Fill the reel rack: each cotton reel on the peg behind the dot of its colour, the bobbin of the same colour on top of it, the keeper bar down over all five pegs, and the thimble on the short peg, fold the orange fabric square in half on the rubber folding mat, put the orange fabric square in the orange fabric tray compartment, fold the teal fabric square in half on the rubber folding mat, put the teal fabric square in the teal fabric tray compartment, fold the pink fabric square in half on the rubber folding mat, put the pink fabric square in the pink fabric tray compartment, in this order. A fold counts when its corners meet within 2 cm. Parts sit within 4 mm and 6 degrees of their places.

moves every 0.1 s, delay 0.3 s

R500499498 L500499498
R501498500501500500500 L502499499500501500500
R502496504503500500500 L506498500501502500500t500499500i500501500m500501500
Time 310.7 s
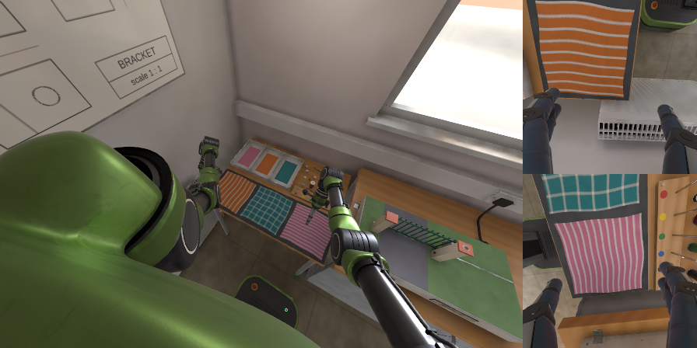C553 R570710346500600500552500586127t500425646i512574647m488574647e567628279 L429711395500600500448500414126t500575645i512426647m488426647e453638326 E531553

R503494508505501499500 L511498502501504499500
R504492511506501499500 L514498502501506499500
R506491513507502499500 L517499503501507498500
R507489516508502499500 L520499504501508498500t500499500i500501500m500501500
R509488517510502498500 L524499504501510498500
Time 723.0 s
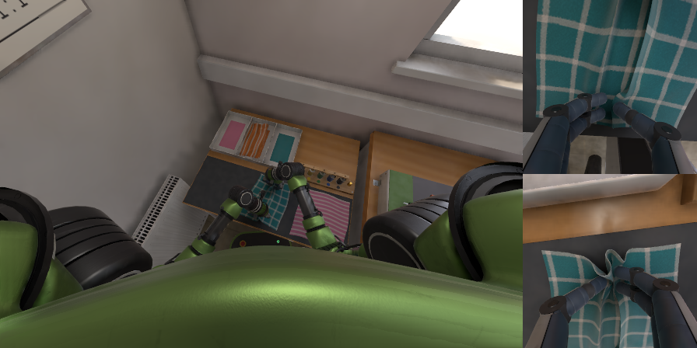C566 R515715333501600500594499466008t500489642i512513644m488513644e556654245 L496715295500600500594500466005t500511642i512489644m488489644e432652230 E497566

Rt500501500i500499500m500499500 Lt500501502i500500501m500500501
Rt500499501i500500501m500500501 L500500500t500503502i500498501m500498501
Rt500497502i500502501m500502501 Lt500503502i500498502m500498502
Lt500503502i500498502m500498502
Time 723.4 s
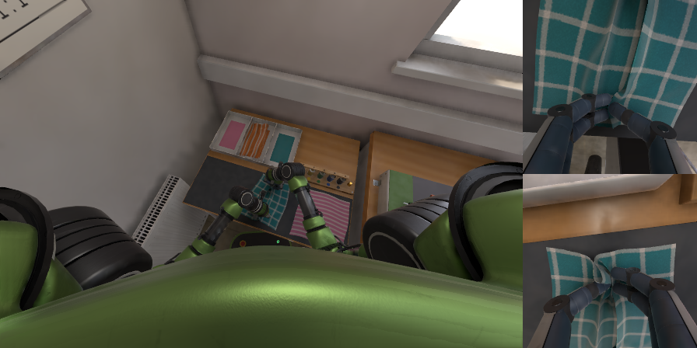C566 R515716333501600500594499466000t500492642i512509644m488510644e556654245 L497716295499600500594501466000t500507641i512493643m488493643e432652231 E497566

R500500499t500501500i500499500m500499500 Lt500499500i500501500m500501500
R501500499t500506498i500495499m500495499 L500500499t500493497i500505498m500505498
R501499499 Lt500491497i500506498m500506498
Rt500506498i500495499m500495499 L500499499
R501499499t500507497i500495498m500495498 Li500505499m500505499
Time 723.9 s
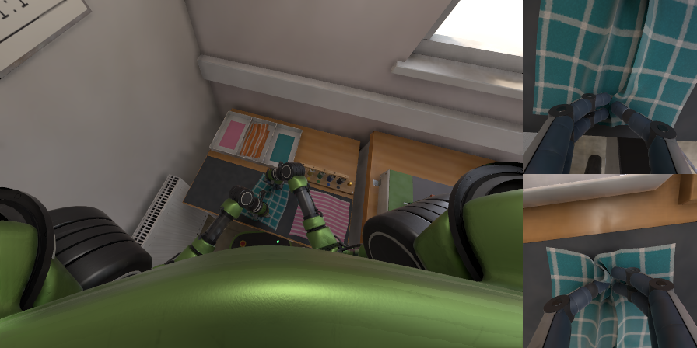C566 R515716333501600500594499466002t500491643i512509644m488510644e556654245 L497715295499600500594501466000t500509643i512492645m488492645e432652231 E497566

Ri500494498 Lt500494497m500506498
Rm500494498 Li500505498
Li500505498m500506498
hold
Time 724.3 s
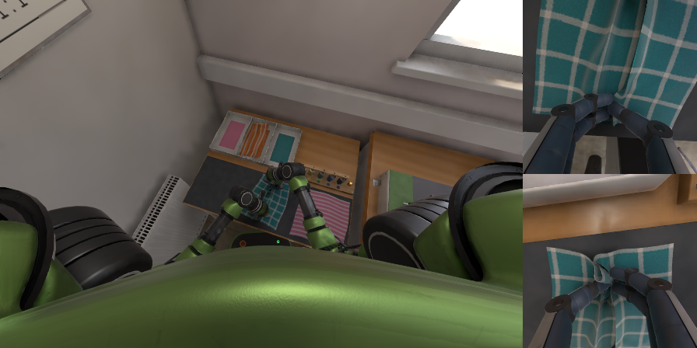C566 R516715333501600500594499466000t500492643i512508645m488509645e556654244 L497715295499600500594501466000t500506642i512496644m488494645e432652231 E497566

hold
R500497499 L500498499
R500495499 L500495500
R499491499 L500492500
R498489500 L500490500t500494498
R497488501500500501500 L499489500
R496488501 L498489500m500506497
R494488501 L498489500i500505498m500507497
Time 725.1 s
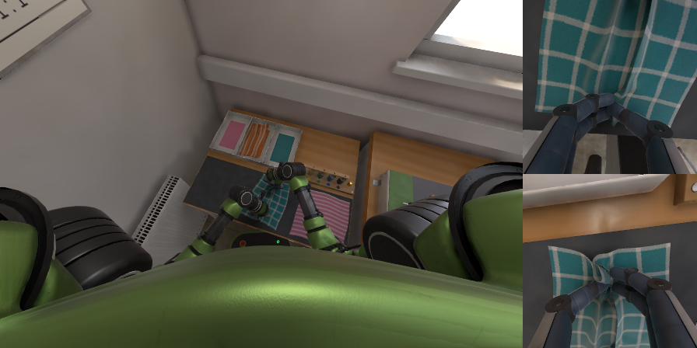C566 R516713333501600500594499466000t500492643i512508645m488509645e557654244 L497713295499600500594501466000t500505642i512497644m488494645e432652230 E497566

R494489501 L498490500
R495491501 L498491500
R496493501 L498492500
R498495500
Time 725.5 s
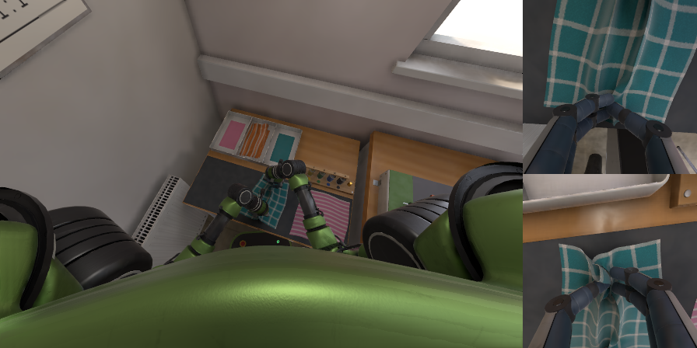C566 R514709333500600500594500466000t500492643i512508645m488509645e556654245 L496710296499600500594501466000t500504642i512497644m488495645e432652230 E497566

Lt500494497
hold
hold
L500500499500500499500
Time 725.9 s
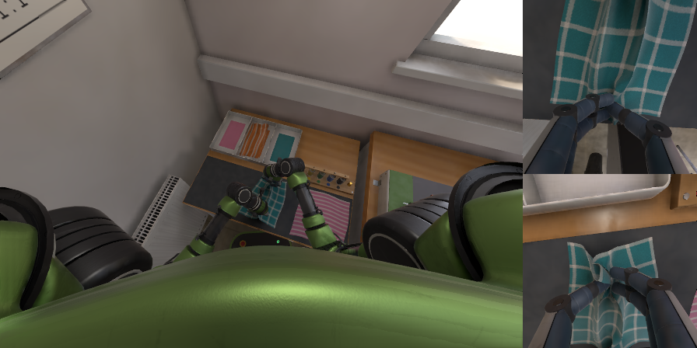C566 R513707334500600499594499466000t500492643i512508645m488509645e556654246 L495707296499600500594501466000t500504642i512497644m488495645e432652230 E497566

Lt500494498
hold
hold
Lm500506498
